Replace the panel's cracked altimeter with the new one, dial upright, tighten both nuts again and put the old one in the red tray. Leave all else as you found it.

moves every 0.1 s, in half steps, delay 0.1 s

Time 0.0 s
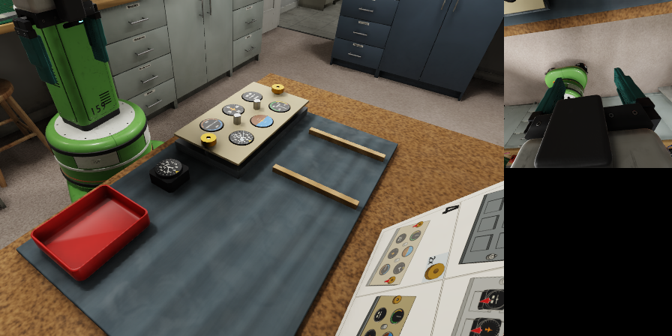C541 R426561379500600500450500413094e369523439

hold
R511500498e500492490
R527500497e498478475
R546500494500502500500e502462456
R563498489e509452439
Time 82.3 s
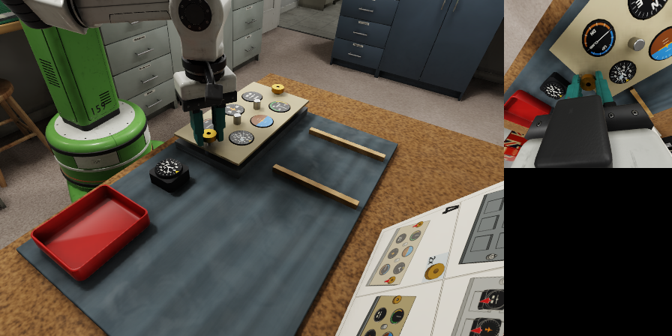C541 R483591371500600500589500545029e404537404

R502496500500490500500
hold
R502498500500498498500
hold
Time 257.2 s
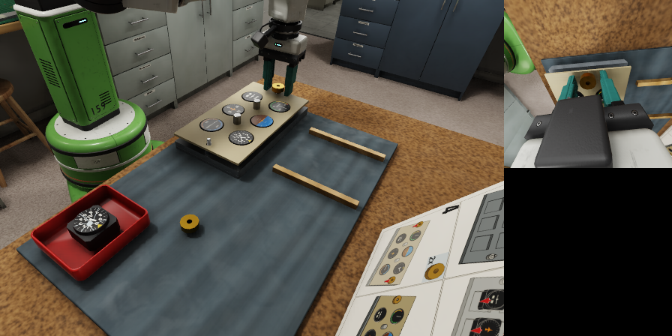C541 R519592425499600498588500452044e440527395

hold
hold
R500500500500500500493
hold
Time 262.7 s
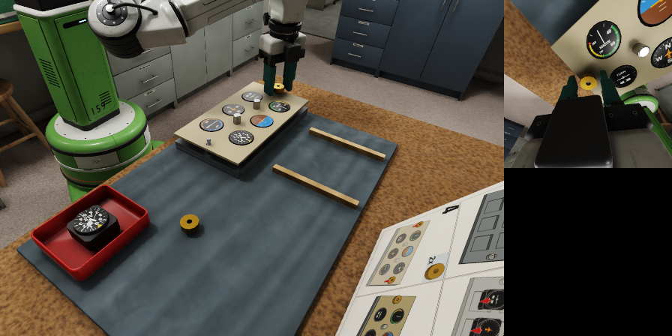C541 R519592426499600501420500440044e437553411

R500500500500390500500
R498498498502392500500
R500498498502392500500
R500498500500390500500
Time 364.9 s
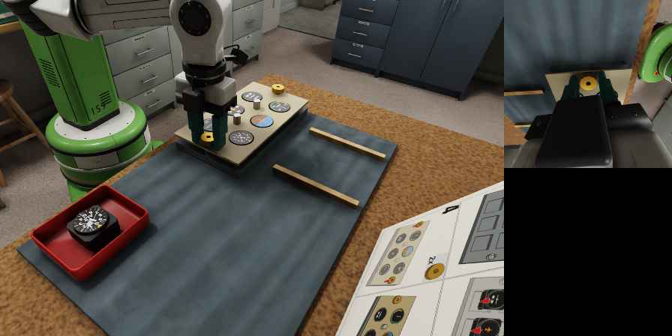C541 R483592371500600500410500544039e405541406

R500498500500436500500
R500498500500410500500e489462482
R500500500500398500500
R500498500500396498500e489458482
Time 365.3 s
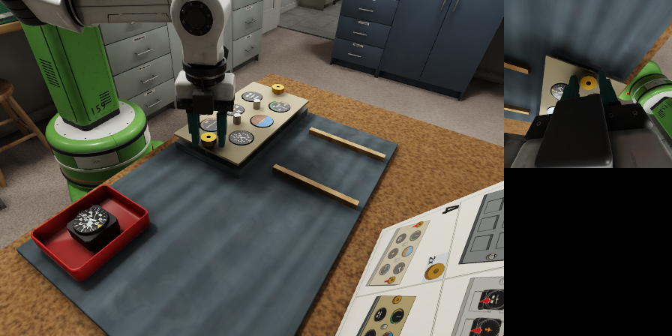C541 R483592371499600500400499492039e404536403

R500498500500394498500
R498498500500394500500
R500500500500396500500e497460483
R500500500500396500500
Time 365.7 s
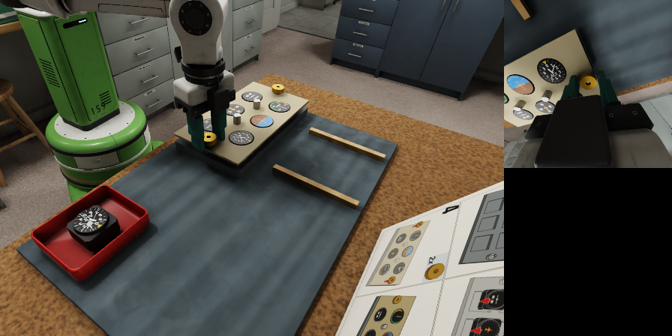C541 R482592371500600500435500424039e402527400

R500498500500394500500
R502498500500394500500e502466488
R500500500500396500500
R500500500500396500500e502462488
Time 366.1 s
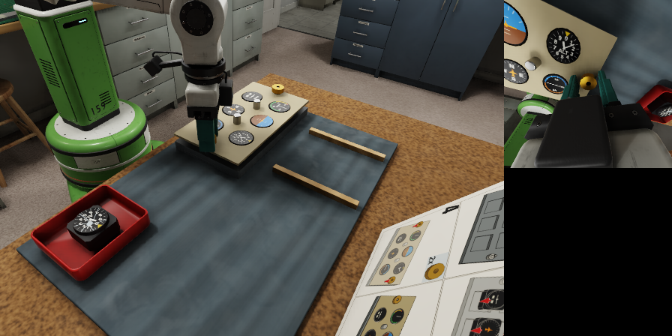C541 R483592371500600500507500400039e402519397

R500500502500394500500
R500498502500394500500
R500498502500396500500
R500498500500396500500
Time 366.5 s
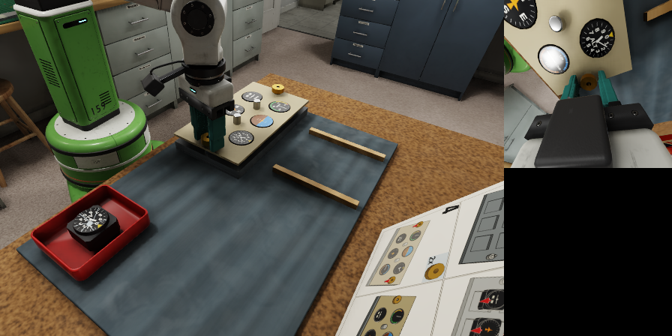C541 R483592371500600500575500434039e403512395

R500500500500394500500e508470491
R500500498500394500500
R498500500500394500500
R498498500500400500500e509474494
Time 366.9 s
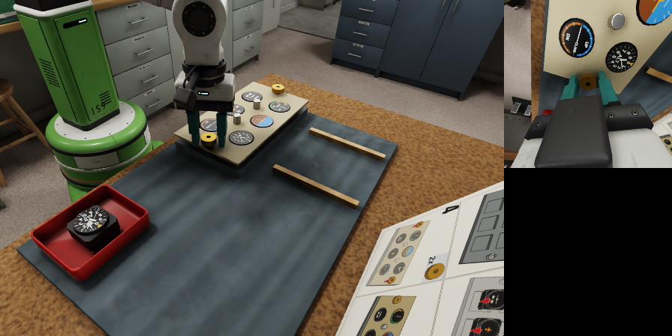C541 R483592370500600500600500507039e404507393

R500498500500424500500
R502498500500450500500
R500500500500476500500
R500500500
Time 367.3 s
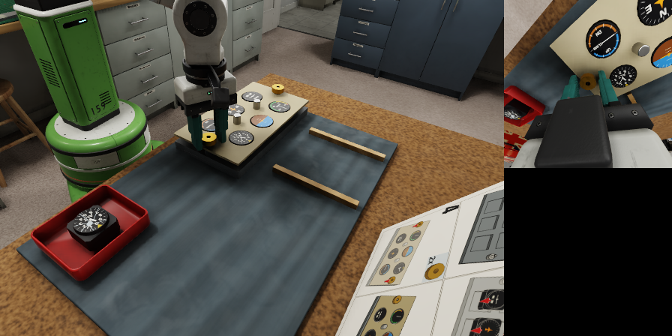C541 R483592371500600500584500554039e405503392

hold
hold
R500498500500500500496
hold
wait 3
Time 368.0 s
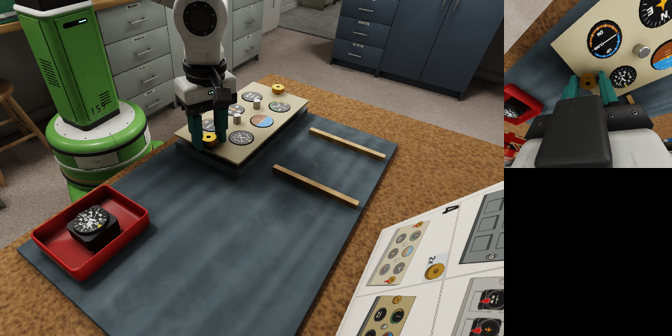C541 R483592371500600500584500554038e406502392

R500500500500500500496
hold
R500500502500500500496
hold
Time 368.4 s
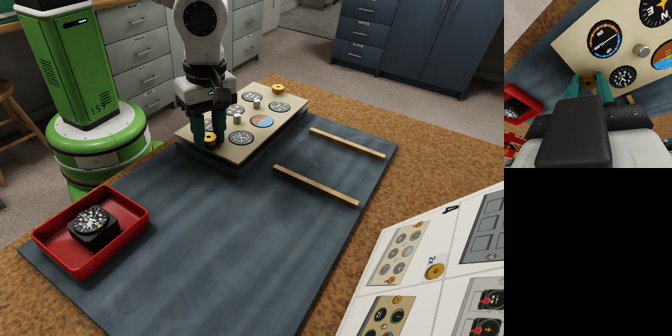C541 R483592370500600500584500554029e406503392

R500500502500500500496
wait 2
R500500502500516500500
R500500502500534498500
R500500502500554498500
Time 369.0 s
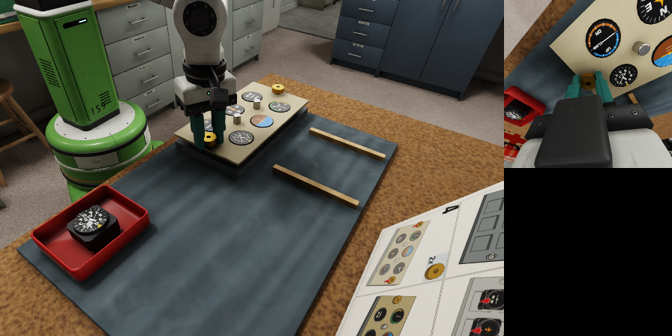C541 R483592370500600500588500548029e405503392

R500500502502572500500e495514503
R500500502502580500500
R500500502500582500500
R500500502500582500500
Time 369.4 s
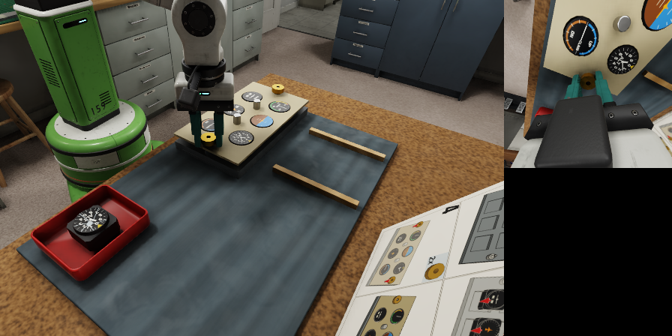C541 R483592370500600500600500498029e404506393

R500500502500582500500e495518505
R500500502500580500500
R502500502500580500500
R502500502500582500500
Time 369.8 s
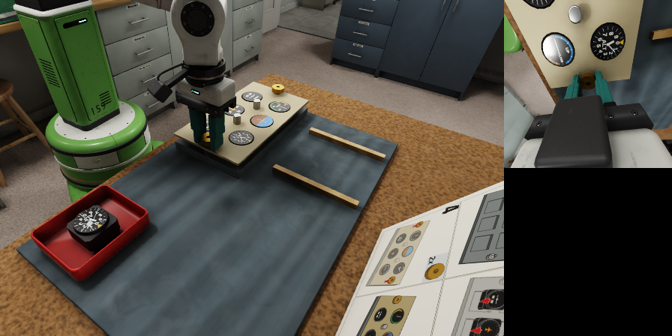C541 R482592370500600500581500442029e403510394

R502500502500582498500e495522507
R502500502500582498500
R502500500500580500500
R502500500500580500500
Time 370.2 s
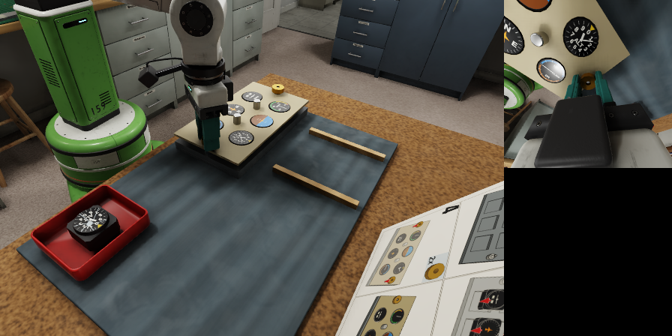C541 R482592371500600500533500406029e402515395

R502500500500582500500e499524508
R502500500500582498500
R502500500500582500500
R502500500500580500500
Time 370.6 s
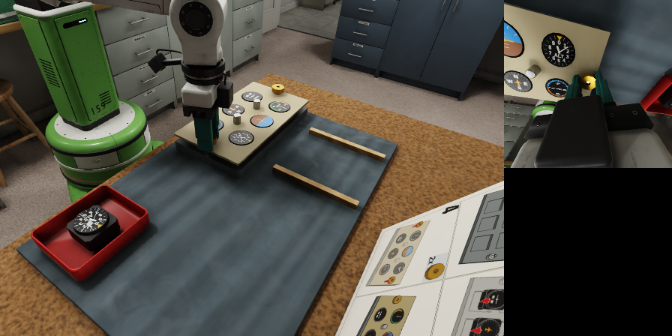C541 R482592371500600500474500403029e402521397

R502500500500580500500e500526510
R502500500498582498500
R502500500498582500500
R500500500500580500500e504526511
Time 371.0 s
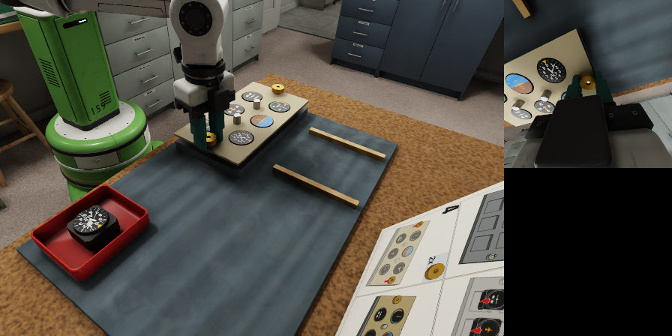C541 R482592371500600500424500435029e402527400

R500500500500580500500
R500500500500582500500
R500500500500582500500e506530513
R500500500500580500500
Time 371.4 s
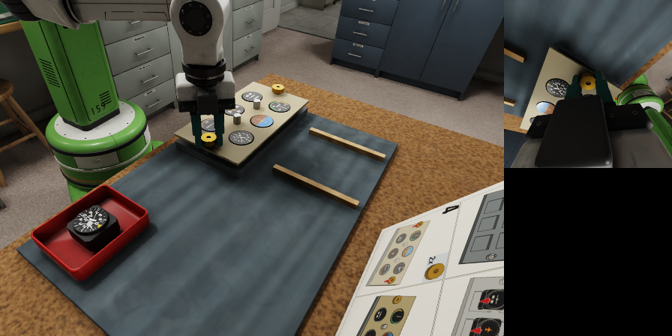C541 R483592371500600500401500490029e403533403

R500500500500578500500
R500500500500562500500
R500498500500544500500e505514507
R500498500500524500500
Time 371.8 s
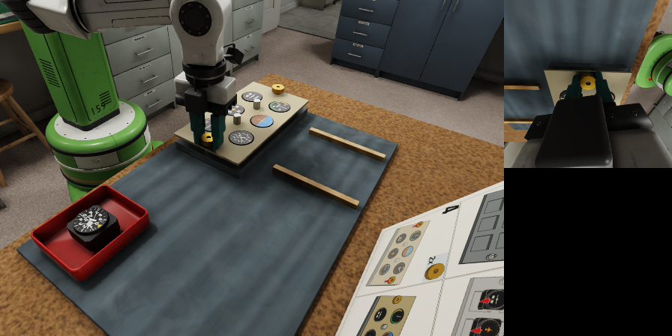C541 R483592371500600500408500539029e405540406

hold
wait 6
R500498500500500500515
R500498500500500500510
hold
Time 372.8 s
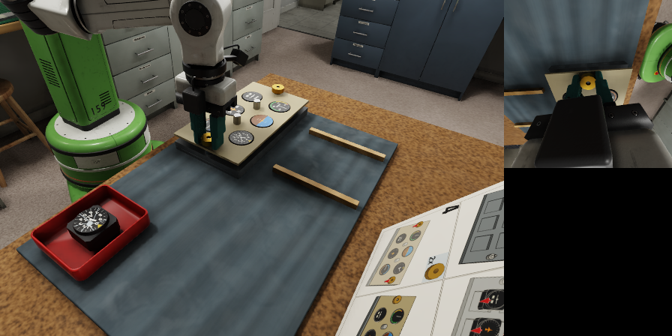C541 R483592371500600500411500545029e405540406

hold
hold
hold
hold
